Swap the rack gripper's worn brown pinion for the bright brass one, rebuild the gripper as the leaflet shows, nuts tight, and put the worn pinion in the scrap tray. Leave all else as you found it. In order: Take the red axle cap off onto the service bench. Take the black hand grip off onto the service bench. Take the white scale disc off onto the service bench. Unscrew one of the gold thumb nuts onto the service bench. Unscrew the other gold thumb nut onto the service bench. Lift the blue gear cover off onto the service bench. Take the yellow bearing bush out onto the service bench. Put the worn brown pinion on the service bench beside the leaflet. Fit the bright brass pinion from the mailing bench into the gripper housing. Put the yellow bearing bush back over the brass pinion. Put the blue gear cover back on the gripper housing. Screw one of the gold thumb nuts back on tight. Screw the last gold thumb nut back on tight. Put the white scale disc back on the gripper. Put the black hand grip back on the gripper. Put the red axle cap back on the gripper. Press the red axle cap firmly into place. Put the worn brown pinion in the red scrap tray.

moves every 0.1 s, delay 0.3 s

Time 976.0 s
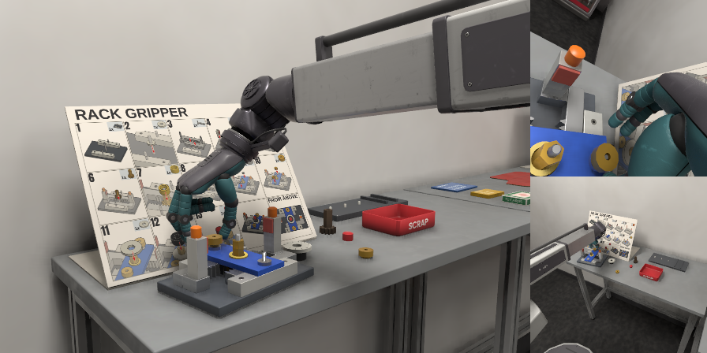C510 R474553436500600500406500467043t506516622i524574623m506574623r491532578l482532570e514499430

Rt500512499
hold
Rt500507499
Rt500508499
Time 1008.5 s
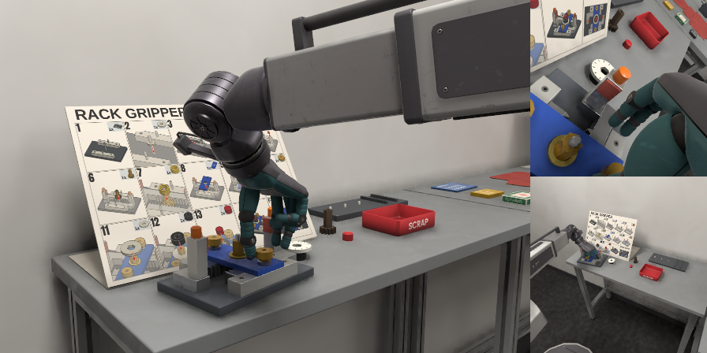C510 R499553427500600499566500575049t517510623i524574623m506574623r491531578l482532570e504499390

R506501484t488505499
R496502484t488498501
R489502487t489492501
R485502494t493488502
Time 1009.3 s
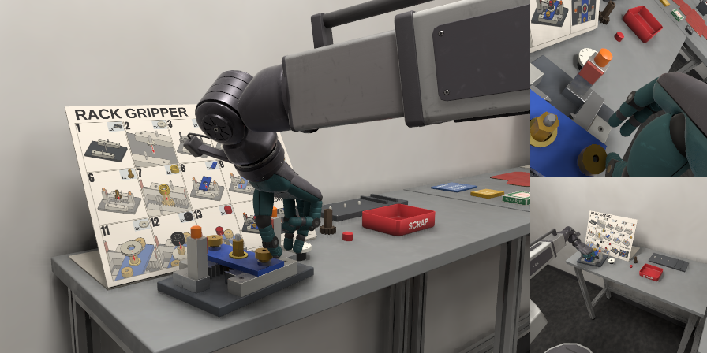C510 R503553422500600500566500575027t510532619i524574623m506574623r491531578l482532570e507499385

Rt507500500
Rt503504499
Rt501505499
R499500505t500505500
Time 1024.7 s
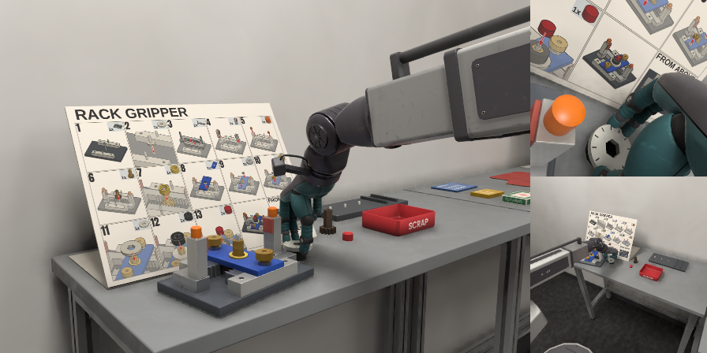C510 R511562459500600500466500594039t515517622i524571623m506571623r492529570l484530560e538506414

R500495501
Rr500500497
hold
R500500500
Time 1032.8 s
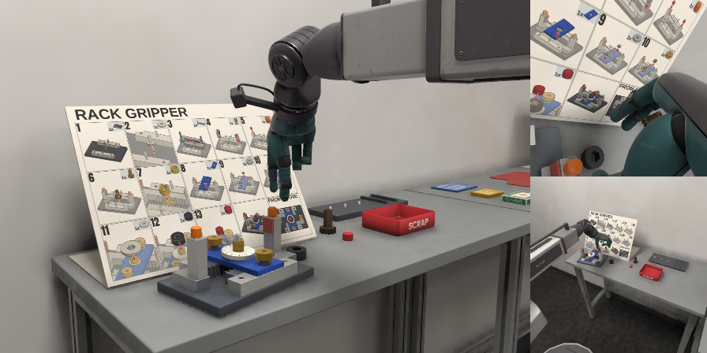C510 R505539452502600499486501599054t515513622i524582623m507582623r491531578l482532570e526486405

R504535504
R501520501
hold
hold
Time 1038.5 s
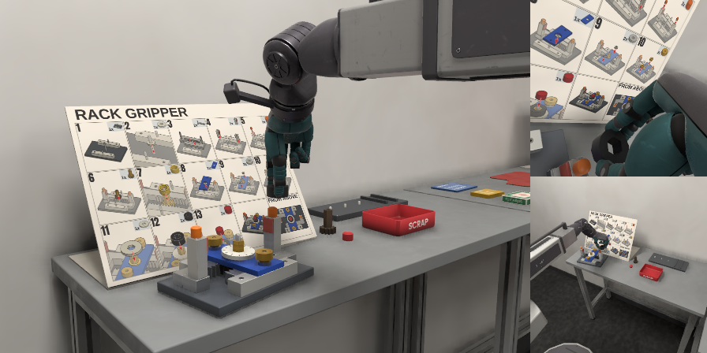C510 R501535446498600500502500600026t515524622i524564623m507566623r492529565l483531557e525485402

R481519477500517500500
R491522487499510500500
R497521495
R500514500
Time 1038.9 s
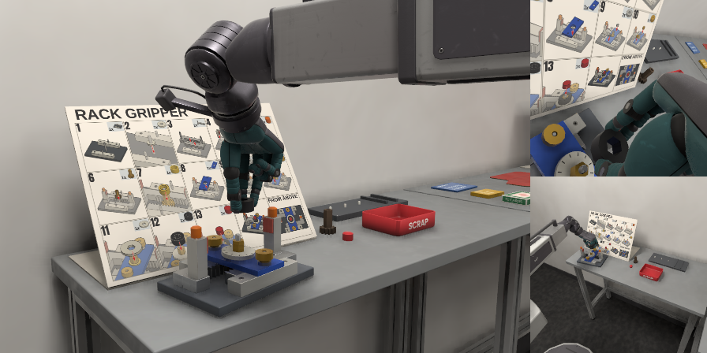C510 R489538432498600501535500594026t516524622i524565623m507565623r492529564l483531556e505487390

R500506501
hold
hold
R502502503496499502500
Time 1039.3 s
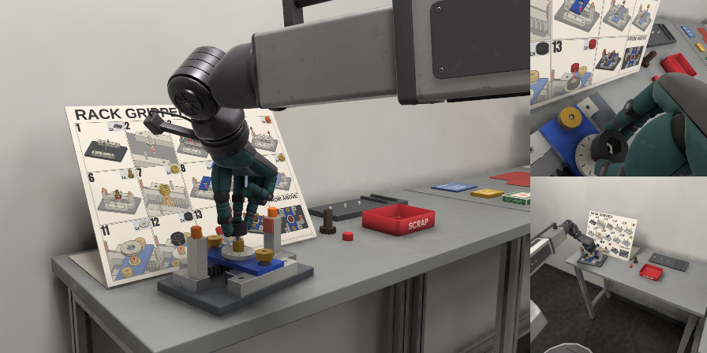C510 R487546429498600501543500590026t516524622i524565623m507565623r492529564l483531556e500493388

R503505505492499503500
R503506505491499503500
R502505503494499502500
R501503501497500501500
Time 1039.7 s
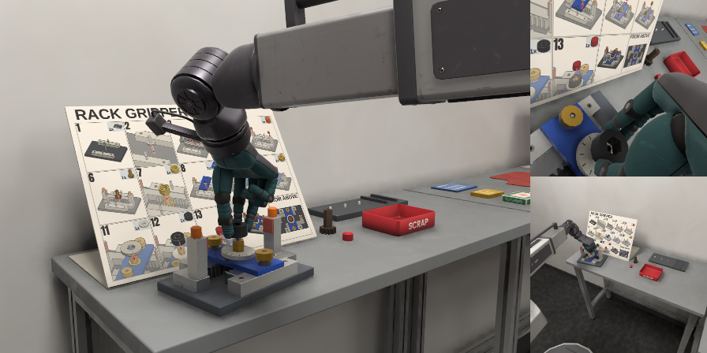C510 R487547429496600497542504591026t516524622i524565623m507565623r492529564l483531556e501493389

R500502500
R499502498t501519494
R499502497
R499501498503500501500
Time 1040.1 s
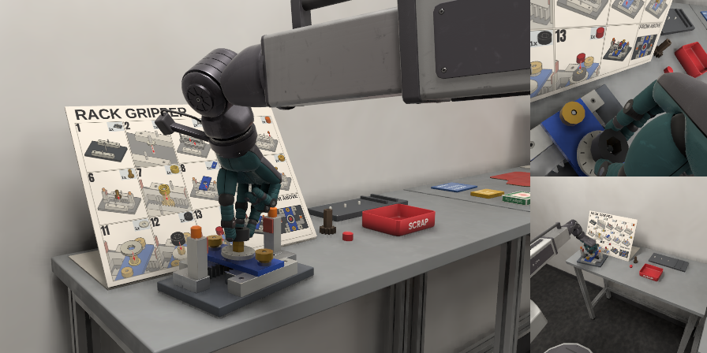C510 R488548429494599490541512590026t516524622i524565623m507565623r492529564l483531556e503493393

R498501498506500502500
R498501499507500502500
R498501500506500500500
R499501500502500496500
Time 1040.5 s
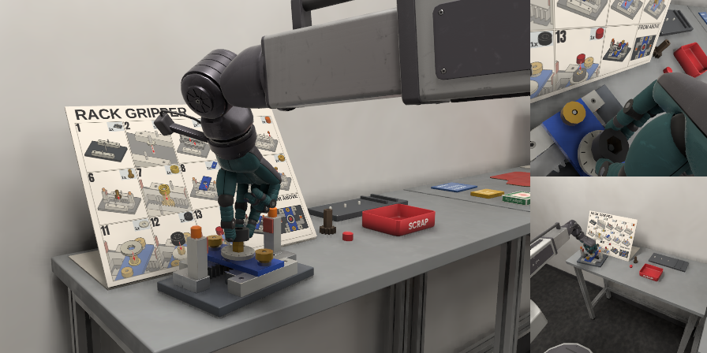C510 R488548429494599491542510590026t516525622i524565623m507566623r492529564l483531556e503493392

R500501500498500493500
R501502499498500493500
R501502499499500494500
R501502499501500498500
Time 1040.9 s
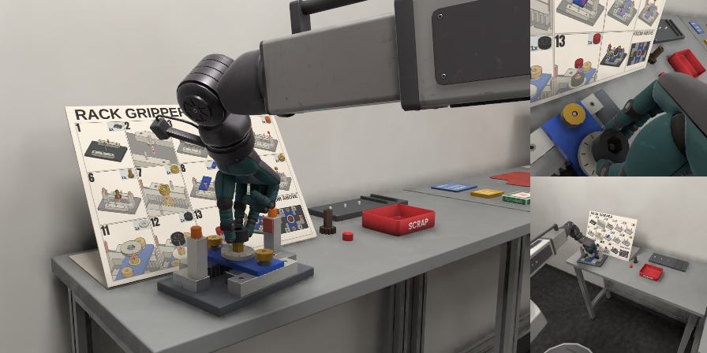C510 R487548429496600498542503591026t515524622i524565623m507566623r492529564l483531556e502495389

R501501500503500501500
R500500501503500502500
R499500501501500502500
R499501501
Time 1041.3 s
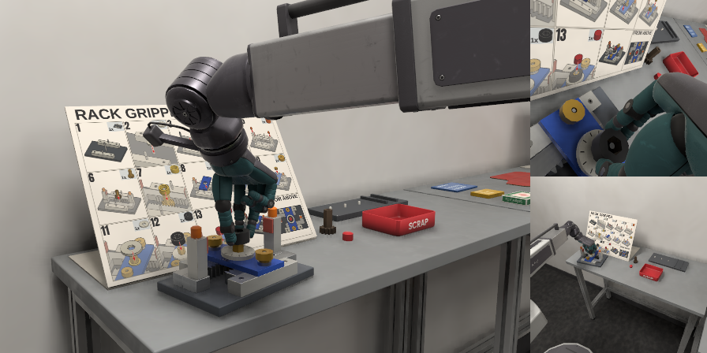C510 R488549429502600498542501591026t515524622i524565623m507566623r492529564l483531556e499496389

R500501501500500501500
hold
hold
R500502501t504526491i498485496m499488495
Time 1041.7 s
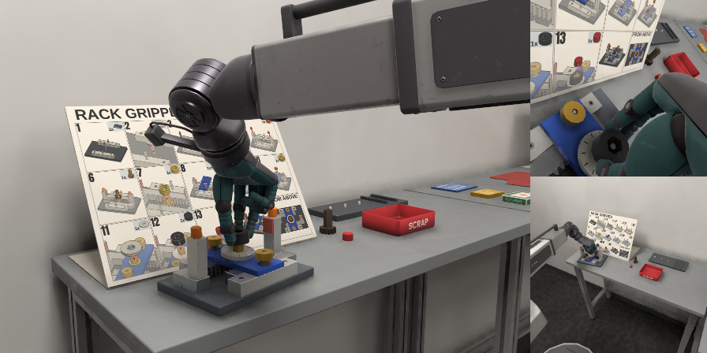C510 R487549429499600500542500591026t515524622i524565623m507566623r492529564l483531556e500496388

R500504501500498500500t504527490
R500505501500488500500t504528490i498484496m499487495
R500505501500477500500
R500504501500467500500
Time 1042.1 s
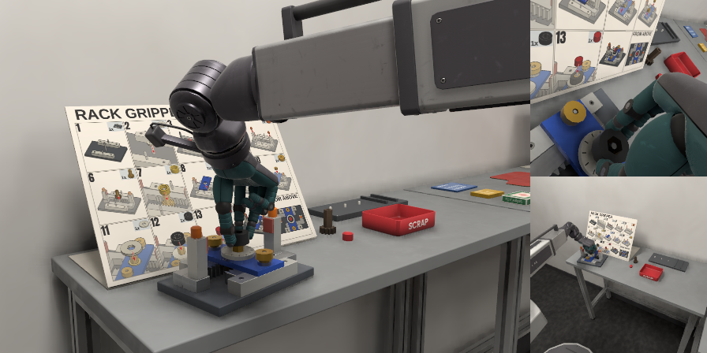C510 R487550429499600500542500591026t515524622i524565623m506566623r492529564l483531556e500497388

R499503501500462500500
R499503501500471501500
R500502501t501526490i497483495
R500502501500511500500
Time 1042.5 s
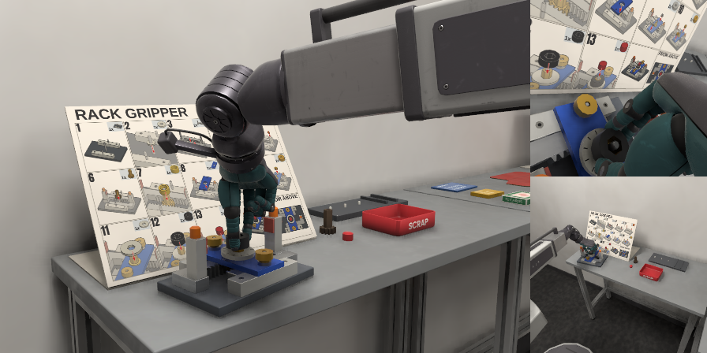C510 R487551429499600500514500599025t516525622i524565623m506565623r492529564l483531556e508498387

R500502501500532500500
R499501500500543500500
R500500500500546500500
R500499500500545499500
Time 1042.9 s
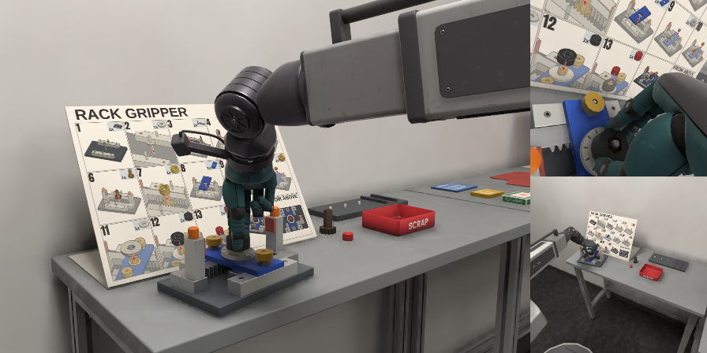C510 R488552429499600500501500600024t516525622i524565623m505565623r492529563l483531557e513498387

R500499500500543499500m500486494
R500499500499537499500
R500499500499526499500t508527490
R500500501500505500500
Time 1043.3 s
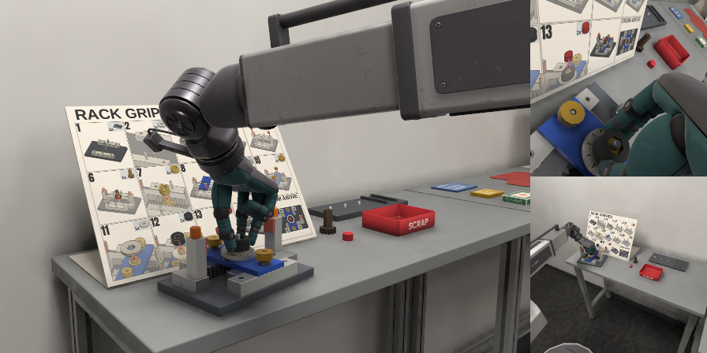C510 R488552429499600501554500584025t512525622i524564623m505566623r492529563l483531557e497498389

R500500501500488500500
R500501501500487500500t508524492i497484496m500488496
R500503501t507526490i497483495m500487495
R500503501500499500500t506524492i497483496m500488496
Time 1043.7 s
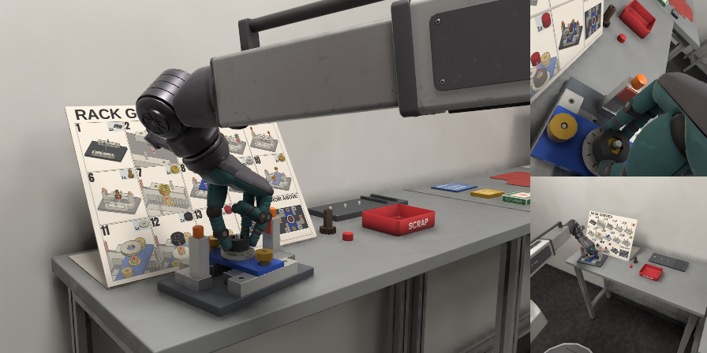C510 R488552429499600501577500563024t513525622i524564623m506565623r492529563l483531557e489499395

Rt506527490i496482495
Rt506528490m500487495
hold
hold
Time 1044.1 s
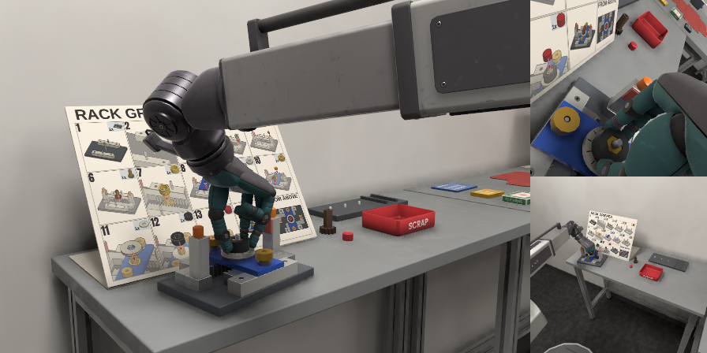C510 R488552429499600501572500570025t514525622i525565623m505565623r492529563l483531557e491499393

R499500501500492500500
R499500501500484500500
R500500501500478500500
R500500502500476500500
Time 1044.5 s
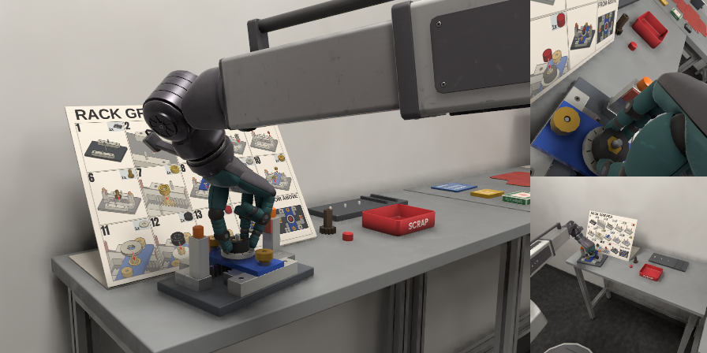C510 R488552429499600501572500570025t515525622i523565623m505565623r492529563l483531557e491499393

R499500501500478500500t504521494i498485497m501491497l501500500
R499500501500481500500
R499500501500486501500t502524492i498484496m501490496
R499500501500489501500t502527491i498483496m500489496
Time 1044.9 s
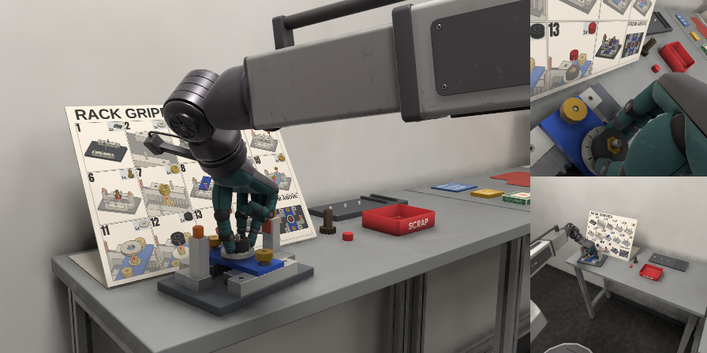C510 R488552429500600501549500587025t516525622i523565623m505565623r492529563l483531557e498499389

R499500501500491500500t503529489i498482495m500488495
R499500501500493500500t503529489
R499500501500496500500t502526490m499487495
Rm499488495
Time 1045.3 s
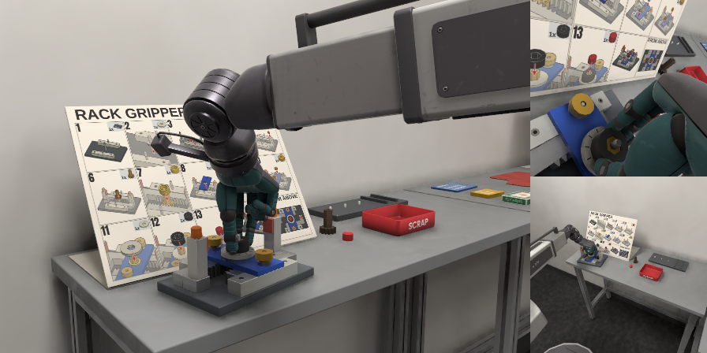C510 R488552429499600500527500596025t516525622i523565623m506565623r492529563l483531556e504499387

hold
hold
R499500501500511501500
R499501500500522501500
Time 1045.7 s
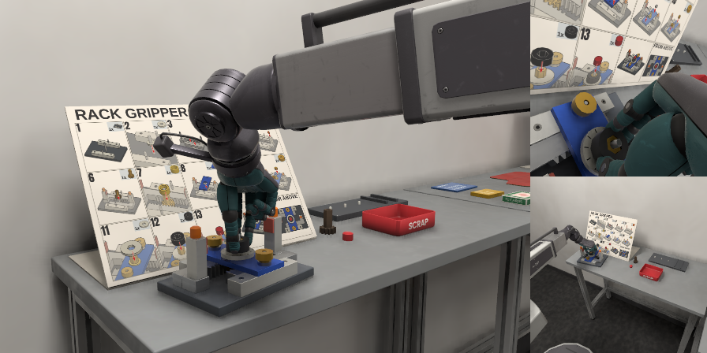C510 R488552429500600501522500598021t516527622i523564623m505563623r492529563l483531556e506499387

R499501500500529500500
R500501501500532500500
R500500501499532500500
R500500501499528499500t506526490i497482495
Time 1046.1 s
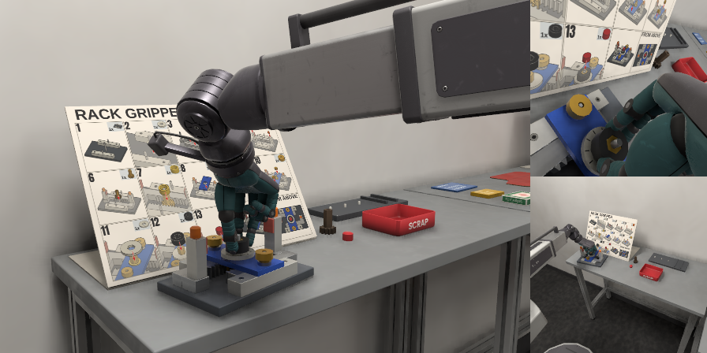C510 R488552429499600501540500591023t514527622i524565623m505564623r492529563l483531556e502499387

R500500501500518499500t505525490i498483495m500488495
hold
R500501501500496500500
R500501501499489500500t508526490
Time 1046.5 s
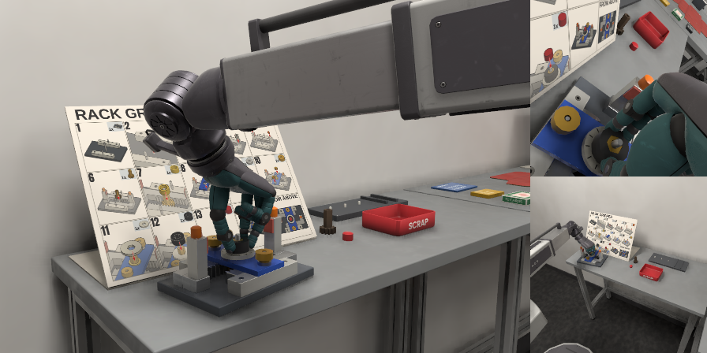C510 R488552428500600501573500568019t512528622i524564623m506562622r492529563l483531556e492499392

R500501501499491500500t508524491i496485496m500489495
Rt507521493i496486497m500490496
hold
Rt506524491i496484496m500489495
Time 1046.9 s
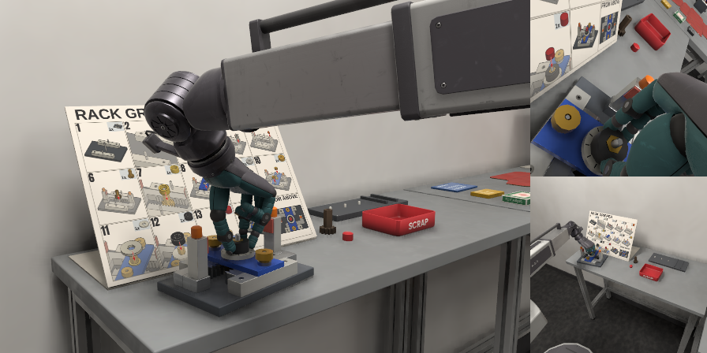C510 R488553428500600501570500572021t512528622i526564623m506562623r492529563l483531556e492499392

Rt506526490i497485496m500489495
R499501501t507528489i497484495
Rt505521493i498488497m499492497
R499501502t502508498i499495499m500497499
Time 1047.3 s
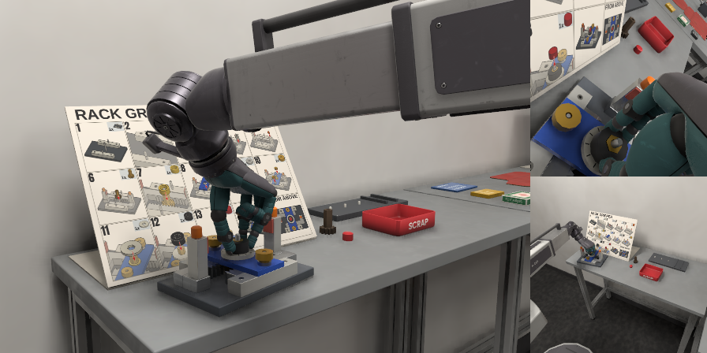C510 R488553428500600500568500574019t513527622i524563623m506561622r492529563l483531556e493499392

R500501502500500500500t500499500i499499500m500499500
R500501502i499499500m501500500
Ri499500500
Rt501501499m500501499
R499498502t501499499i499502500m500503499
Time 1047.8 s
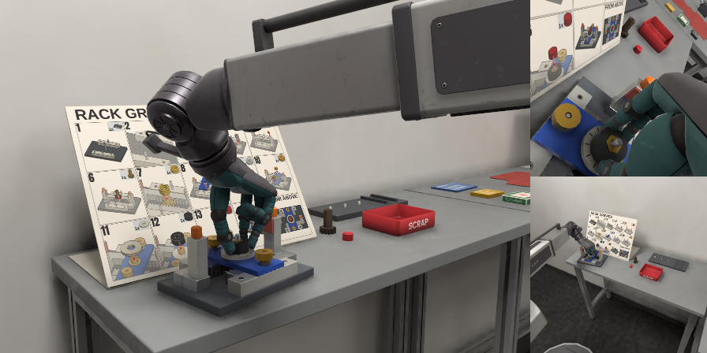C510 R488553428500600500567500574024t512525622i525565623m506563623r492529563l483531556e493499392

R500487502t502496499i499509499m500508499r500500503l500499504
R502474503t503493500i499514499m500513500r499501507l500500505
R509464509t503490500m500514500r499500505l500501510
R515461517t501494501i500506500m500508501r499502509l500501506
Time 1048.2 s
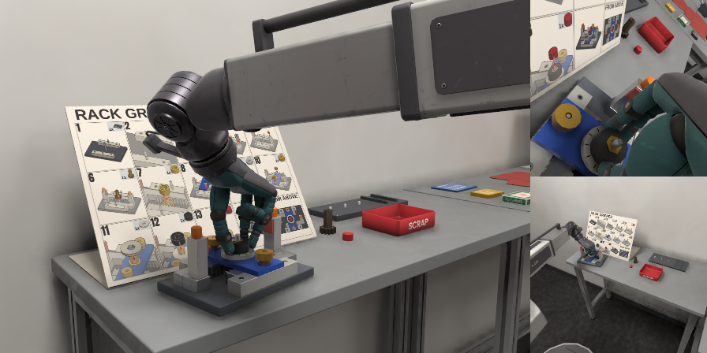C510 R488552429500600500567500574027t512523622i525566623m506565622r492529563l483531556e493499392

R525471528t500499500
R532485537r500502506l500501502
R537498542l500501506
R537505542
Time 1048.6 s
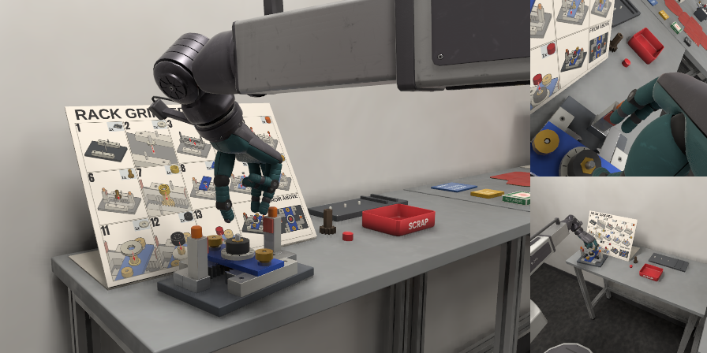C510 R491539432500600500568500574050t515514622i524579623m506579622r492529572l482531564e496488395

R537512542
R536516542
R536517541
R536517540
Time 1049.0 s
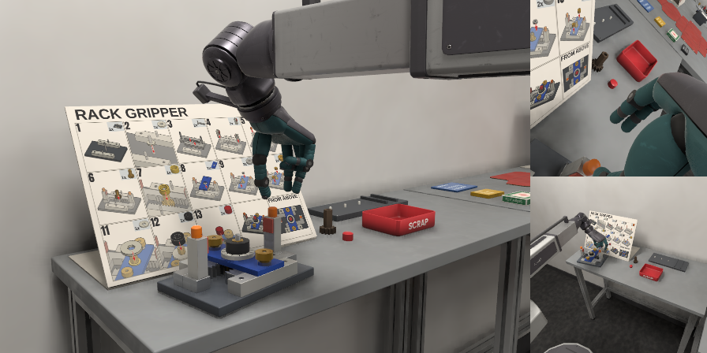C510 R505536448499600500568500574048t514516622i524579623m506579623r492531578l482532569e508485408

R537519540
R538521541
R537524540
R533528537
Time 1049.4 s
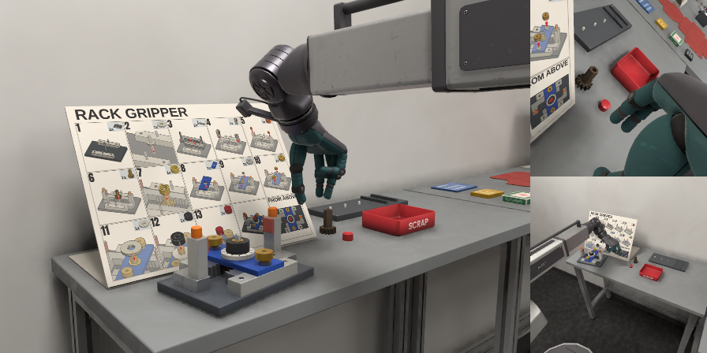C510 R520543465499600500567501574048t514516622i524579623m506579623r492532578l482532570e520491423

R523530527
R513529515
R505518506
R501507502
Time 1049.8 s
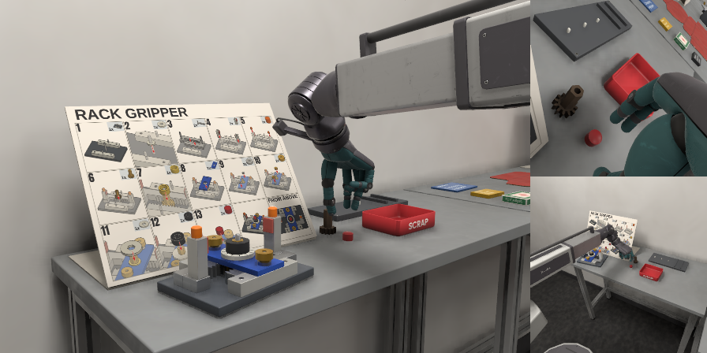C510 R535552481499600500568501574048t514516622i524579623m506579623r492532578l482532570e532499437

hold
hold
R499507500t501502500i500497500m500496500
R498513500t501504500i500495500m500495500
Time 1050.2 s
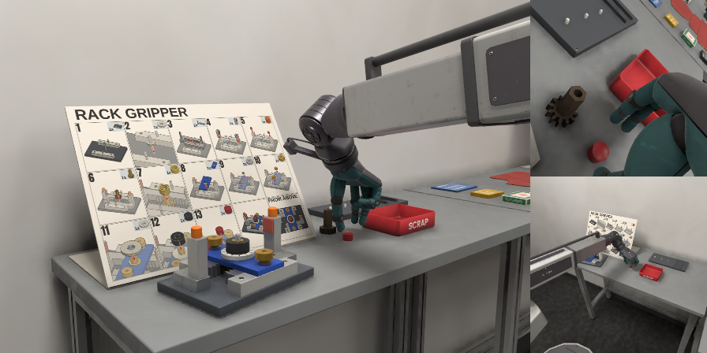C510 R539560485500600500568500574048t514516622i524579623m506579623r492532578l482532570e535506441

R498514500i500495500m500495500
R498511500i500496500m500497500
R499506500
Rt500503500
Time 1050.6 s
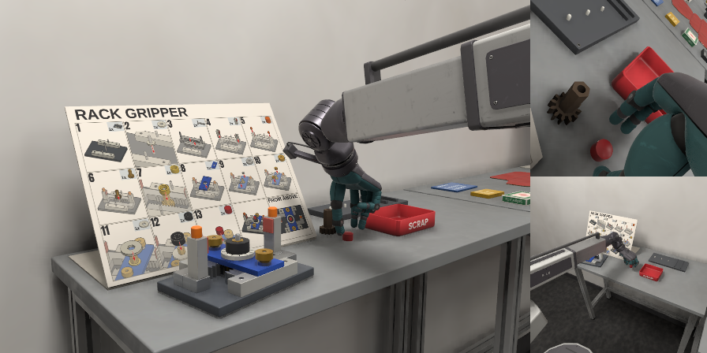C510 R538563485500600500568500574044t515518622i524577623m506576623r492532578l482532570e535508441

R500500500499500500500t500505499i500497499m500497499
Rt499500500i500499500m501500500
Rt500501500m500499500
Rm500499501
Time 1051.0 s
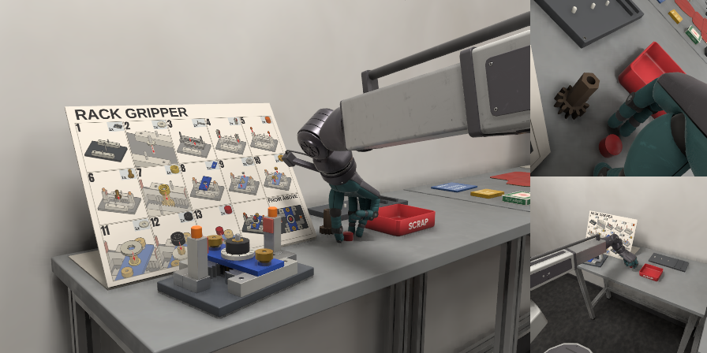C510 R538566485500600501568500574038t515520622i524573623m506573623r492532578l482532570e534511441

R500499501t500504500i500497500m500495500
R500499502i500495500m500495500
Rt500504501i500495500m500494500
Rt500503501i500495500m500495500
Rt500504500i500495500m500495500
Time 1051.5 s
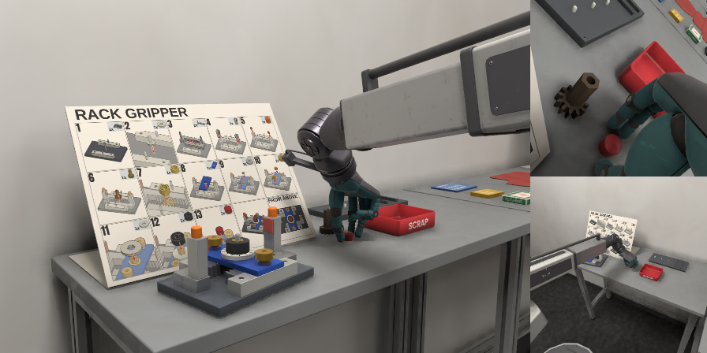C510 R538565485500600500568500574031t515524622i524571623m506569623r492532578l482532570e534510441

Rt500505500i500495500m500494500
Rt500505500i500495499m500495500
Rt500505500i500495499m500494500
Rt500500499m500500499
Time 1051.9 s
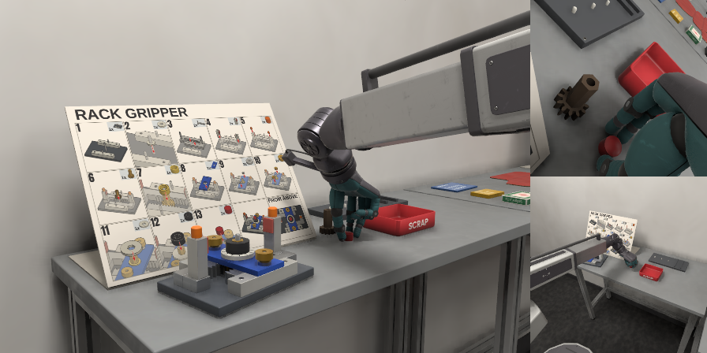C510 R538565485500600500568500574020t515528622i524564623m506563623r492532578l482532570e534510441

Rt500505498i500501500m500497498
Rt501512496i499499500m499494497r500499497l501500498
Rt501518494i498496499m499491497r500499496l501499496
Rt501517494i498493498m499490496r500499496l502499496
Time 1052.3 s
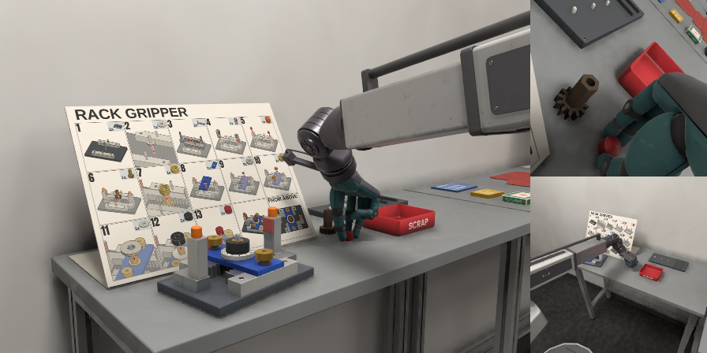C510 R538565485500600500568500574016t515529622i524560622m507560623r492532578l482532570e534510441

Ri499492498r500499496l502499496
Rr500499496l502500496
R499499500r500499496l501499496
R499498500r500499496l501499496
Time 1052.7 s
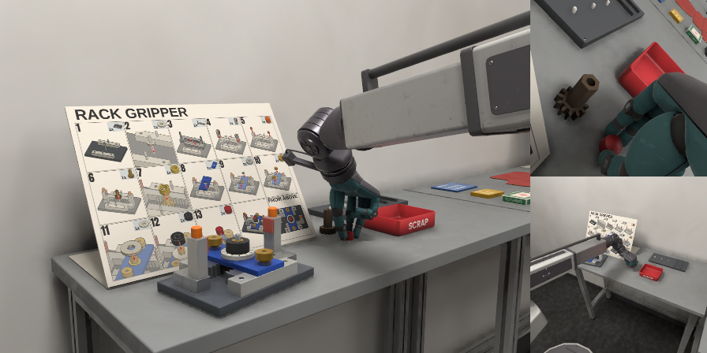C510 R538565485500600500568500574013t516533621i523561623m506560623r492531575l483531566e534510441

R499496500r500499496l500500497
R500495501t500515495r500499496
R500494500r500499496l500500498
R500492500r500499496l500501498
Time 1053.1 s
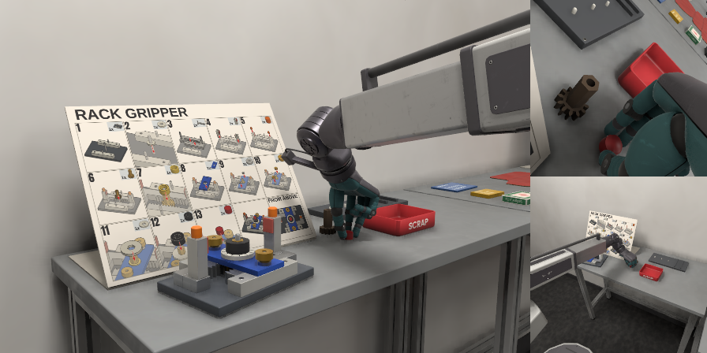C510 R538565485500600500568500574013t516532622i524561623m506560623r492529570l484530561e534510441

R499491500
R499491501
Rr500501497
R500498500
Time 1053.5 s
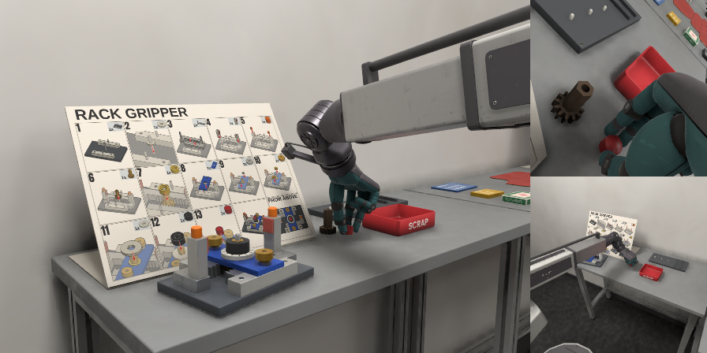C510 R538562485500600500568500574013t515532622i524561622m506560623r492528566l483530558e534508441

hold
hold
R497489498
R493478492501500500500
R482472480
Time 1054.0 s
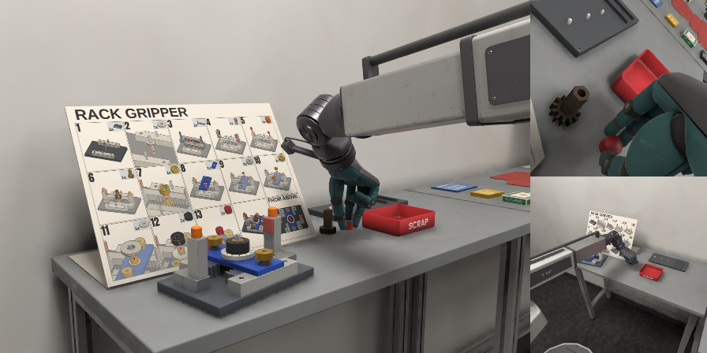C510 R538560485500600500568500574013t515532622i524561622m506560623r493529564l483531557e534506441

R472472469
R465476462
R464481459501500500500
R464483460
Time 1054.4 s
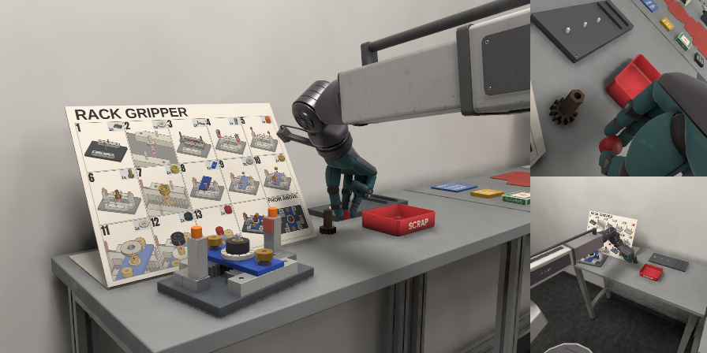C510 R534552481500600501568500574013t515532622i524561622m506560623r493529564l483531557e531499437

R464483462
R463483463
R464484462500500500500
R464486461
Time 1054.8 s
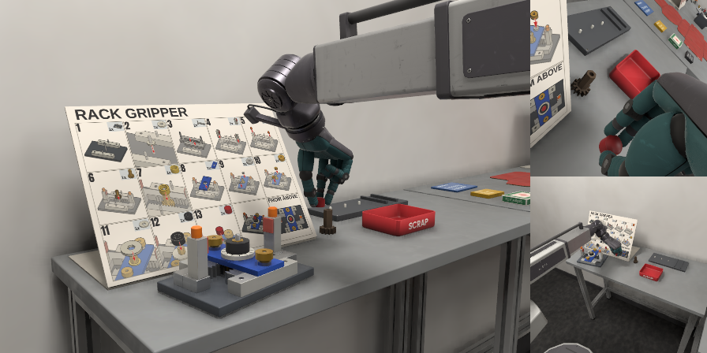C510 R521544467500600502568498574013t515532622i524561622m506560623r493529564l483531557e520492421

R464487461
R463492461
R463498461500500500500
R469509467
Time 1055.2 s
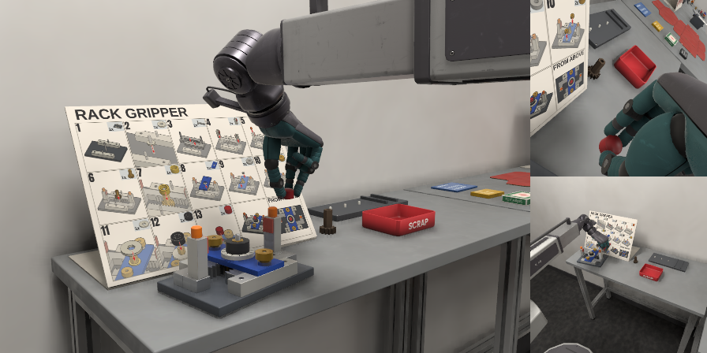C510 R505536448500600503568498574013t515532622i524561622m506560623r493529564l483531557e507486407

R477519475
R487525485500500500500
R494523493
R499515499
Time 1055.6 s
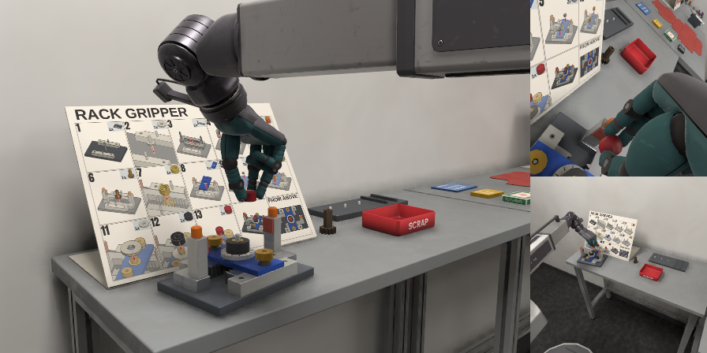C510 R490535432500600504568497574013t515532622i524561622m506560623r493529564l483531557e495486393

hold
hold
hold
hold
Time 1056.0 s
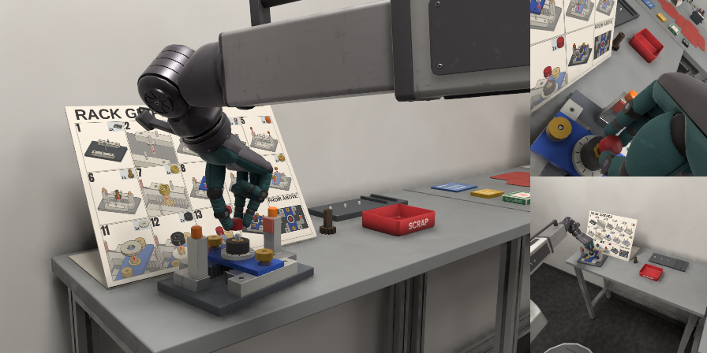C510 R487544428500600505568496574013t515532622i524561622m506560623r493529564l483531557e491493390

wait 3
R503502503494500506500
R505504505488499511500
R506504506488499511500
R504503505492500508500
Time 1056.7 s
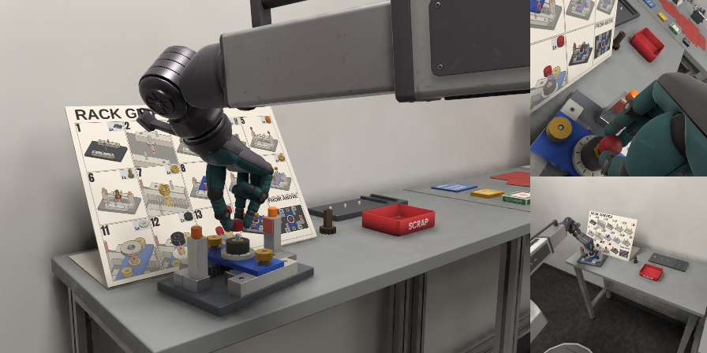C510 R487544428500600504568497574013t515532622i524561622m506560623r493529564l483531557e492493390

R501502503496500504500t500514495i498492498
R499501501498500501500
R500501499
R501501498
